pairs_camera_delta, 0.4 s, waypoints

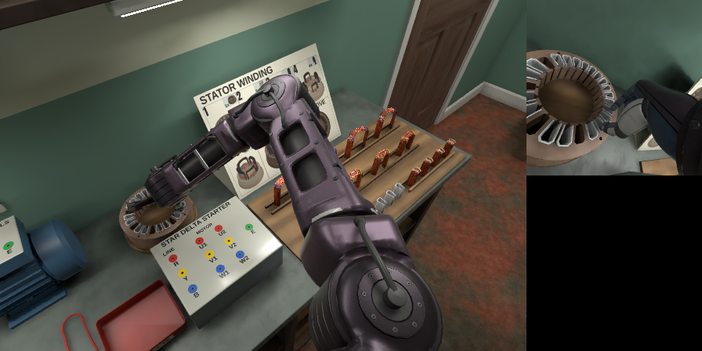R -208 63 759, 4 63 77, -24 -74 62, 14, tips 13 21 105, 12 58 106, 6 37 59, -8 34 55, -18 33 50. Base. Camera 674, -4 -67 -74

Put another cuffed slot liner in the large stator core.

position x=+0 y=-11 z=-11 grip=-1 thumb thumb_x=+0 thumb_y=+0 thumb_z=+0 index index_x=+0 index_y=-1 index_z=+0 middle middle_x=+0 middle_y=+0 middle_z=+2 ring ring_x=+0 ring_y=+0 ring_z=+0 little little_x=+0 little_y=+0 little_z=+0 | base forward=+0 left=+0 turn_left=+0.0
